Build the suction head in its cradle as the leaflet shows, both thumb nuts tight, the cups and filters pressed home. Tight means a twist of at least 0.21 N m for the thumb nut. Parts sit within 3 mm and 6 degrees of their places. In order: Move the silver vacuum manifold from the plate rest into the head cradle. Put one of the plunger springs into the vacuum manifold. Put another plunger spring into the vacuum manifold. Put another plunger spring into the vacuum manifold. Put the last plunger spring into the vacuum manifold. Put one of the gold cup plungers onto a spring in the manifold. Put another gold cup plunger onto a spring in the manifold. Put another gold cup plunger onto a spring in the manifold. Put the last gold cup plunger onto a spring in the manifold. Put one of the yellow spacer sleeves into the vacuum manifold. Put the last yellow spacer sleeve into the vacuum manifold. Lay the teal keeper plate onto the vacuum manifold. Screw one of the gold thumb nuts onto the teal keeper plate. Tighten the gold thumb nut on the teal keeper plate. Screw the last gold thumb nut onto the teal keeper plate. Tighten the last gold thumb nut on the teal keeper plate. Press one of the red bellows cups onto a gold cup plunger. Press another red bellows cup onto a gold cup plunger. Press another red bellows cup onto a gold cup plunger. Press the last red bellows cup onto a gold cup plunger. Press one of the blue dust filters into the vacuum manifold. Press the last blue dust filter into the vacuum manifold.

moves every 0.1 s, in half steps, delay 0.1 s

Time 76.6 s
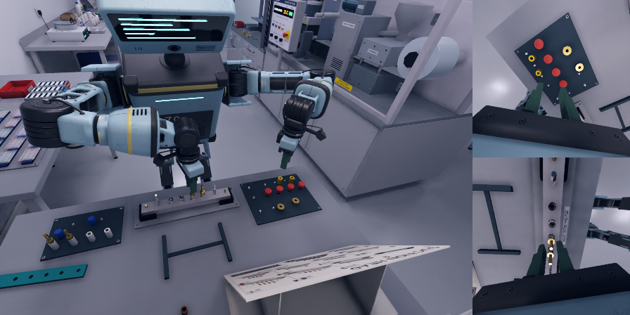C539 R469640380500600500447500585022e395574365 L549629401500600500453500412032e587579468

R472450487
R445466474
R421480463
R408488456e407498507
R402496454e400500514
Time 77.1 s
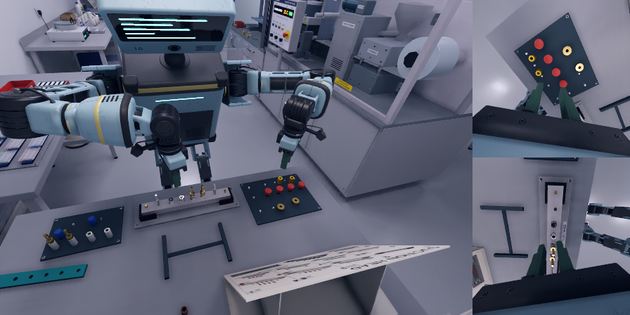C539 R455629374500600500446500584022e382569366 L549629401500600500453500412032e587579468

R404500455
R404504455
R402506454
R404508455
R404510455e425514535
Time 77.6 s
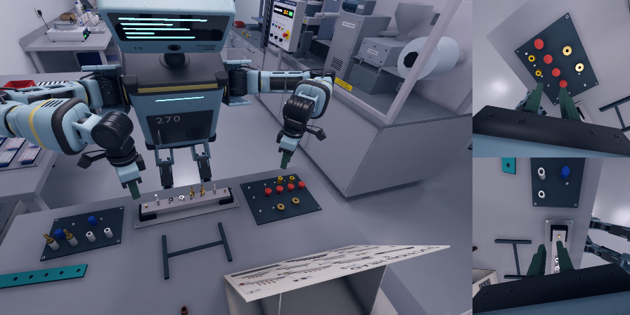C539 R429630361500600500446500584022e355573371 L549629401500600500453500412032e587579468

R404512455e428516537
R406514455e434518539
R404520455e441520538
R406520455
R411526459
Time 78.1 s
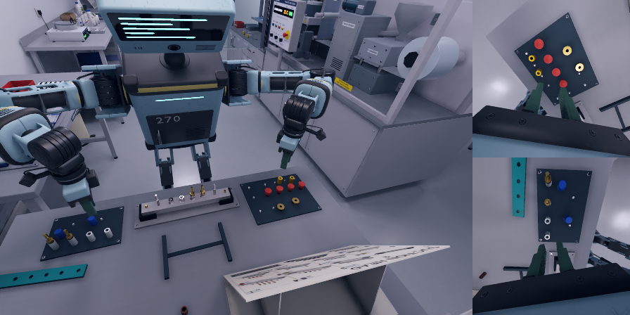C539 R403634348500600500446500584022e335578382 L549629401500600500453500412032e587579468

R421532463
R443532473
R467528483500500502500
R487518493
hold
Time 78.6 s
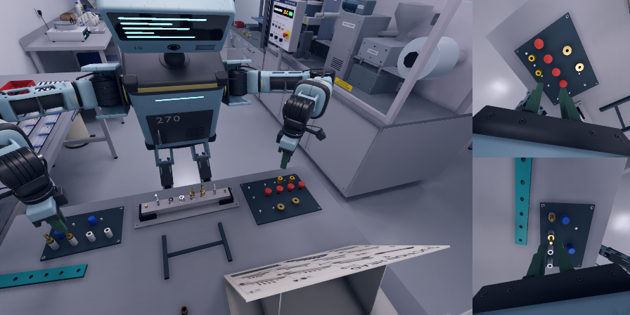C539 R387642341500600501446499584022e327583388 L549629401500600500453500412032e587579468

hold
hold
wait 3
R500512500
R500526502
R500532502
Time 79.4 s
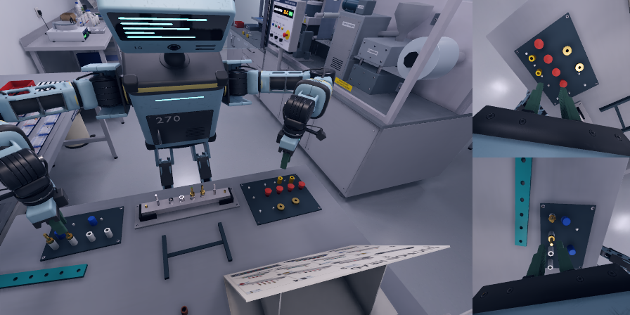C539 R387643341500600500446500584022e327584388 L549629401500600500453500412032e587579468

R500532500
R500528500
R500522500
R500512500
hold
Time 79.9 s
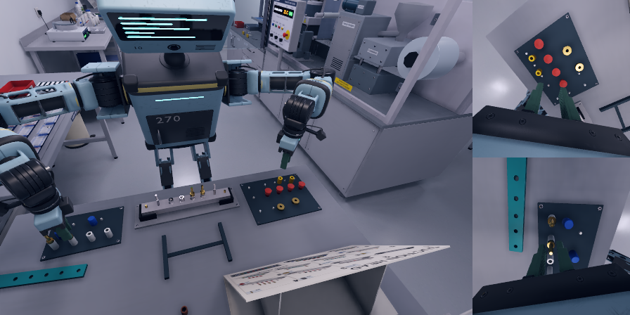C539 R387651341500600500447500585022e327586388 L549629401500600500453500412032e587579468

hold
R500500500500500500478
hold
hold
hold
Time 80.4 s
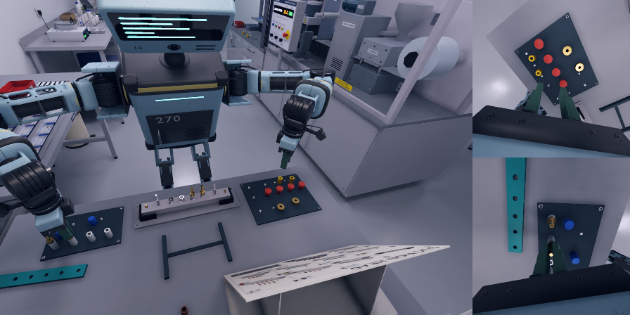C539 R387651341500600500447500585007e327586388 L549629401500600500453500412032e587579468

hold
hold
R500480500e497486503
R500456500
R502438500
R506432501
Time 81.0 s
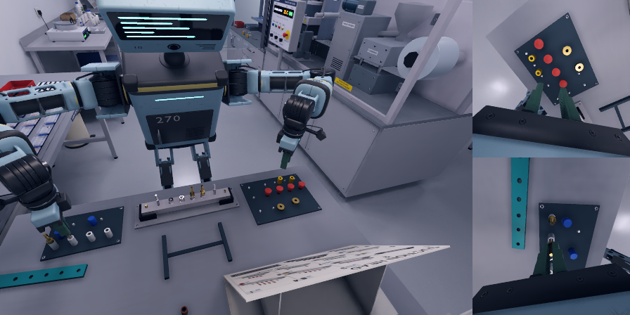C539 R387645341500600500447500584007e327584388 L549629401500600500453500412032e587579468

R526436511
R550448523
R570458534
R583464540e540470471
R588470543
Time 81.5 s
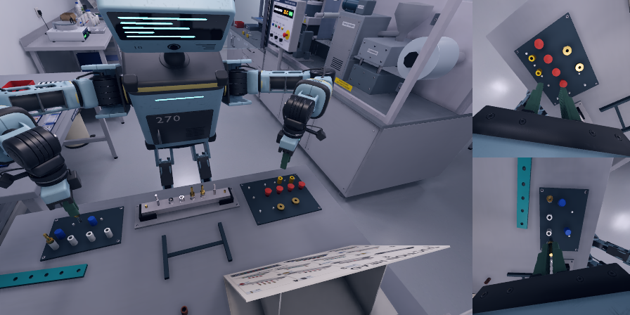C539 R399630347499600500446500584007e331579385 L549629401500600500453500412032e587579468

R588474543
R590478544
R592484544e567474465
R592488544e570472468
R592492544500500498500e571478471
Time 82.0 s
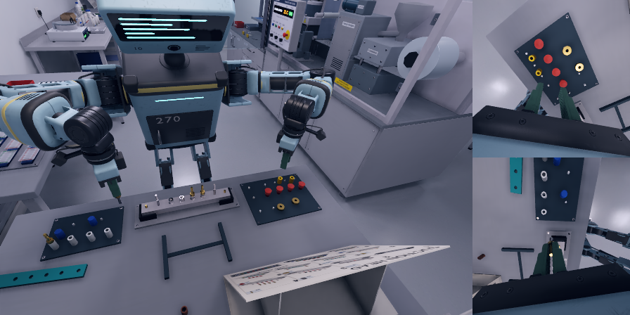C539 R424624359499600500446499584007e347571375 L549629401500600500453500412032e587579468

R592496544e577484472
R592502544e583484476
R590508544
R588518543
R577534538
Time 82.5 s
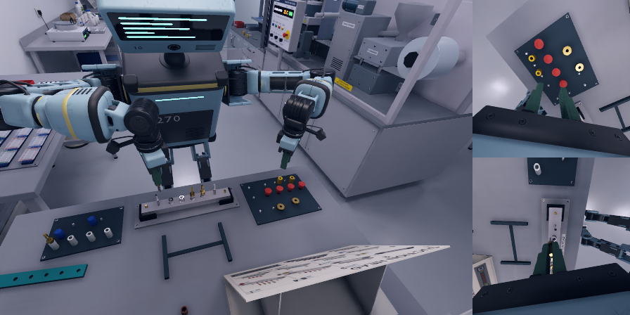C539 R449625371499600500447500585007e370566368 L549629401500600500453500412032e587579468

R562546530
R538546520
R516536508
R503520503
R500506500
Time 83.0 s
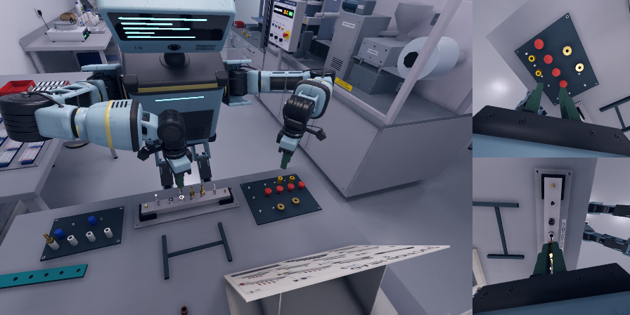C539 R460635377500600500447500585007e385571366 L549629401500600500453500412032e587579468

R500500500
hold
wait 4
R500512500e500500500
R500522500e502504499
R500522500
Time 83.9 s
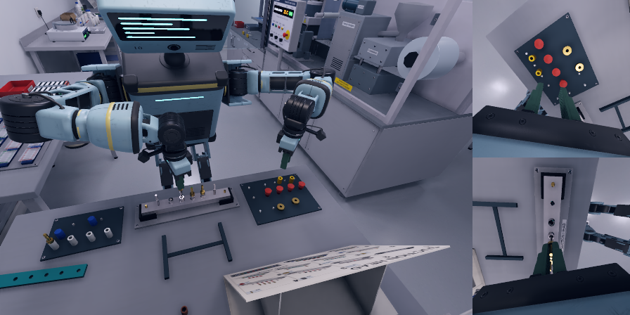C539 R460637377500600500447500585007e385571365 L549629401500600500453500412032e587579468

R500516500
R500510500
hold
R500500502
hold
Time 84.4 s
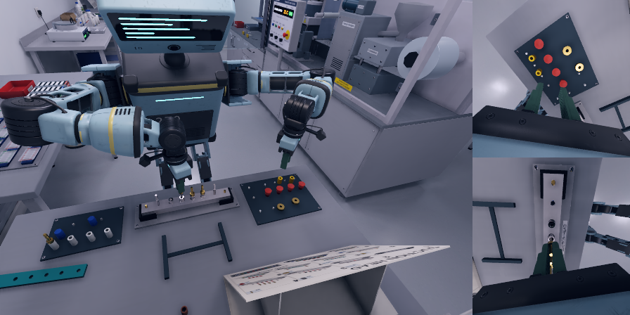C539 R460640377500600500447500585007e386573365 L549629401500600500453500412032e587579468

R500502500
R500514500
R500526500
R500528500
R500522500
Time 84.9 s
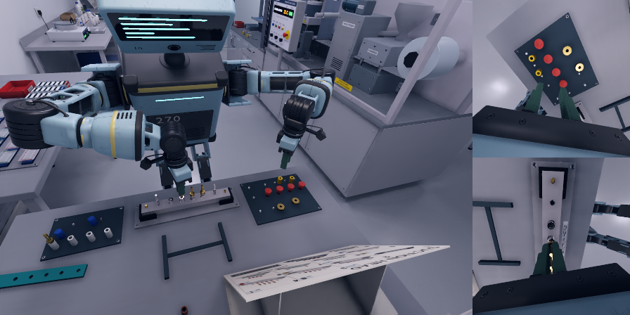C539 R460644377500600500447500585007e386575365 L549629401500600500453500412032e587579468

R500514500
hold
hold
R500500500
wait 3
R500500500500500500515
